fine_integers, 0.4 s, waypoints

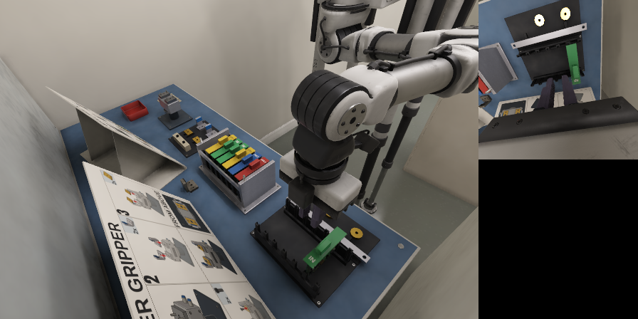R 726 292 162, 0 0 -100, 2 100 0, 16. Base. Camera 940 423 535, -39 -62 -68, -77 62 -12
72599,29246,16176,-322,-31381,66,1604,0,0,0

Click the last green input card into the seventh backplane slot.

73234,33120,13912,-328,-31393,-7,1604,-24,-7,1
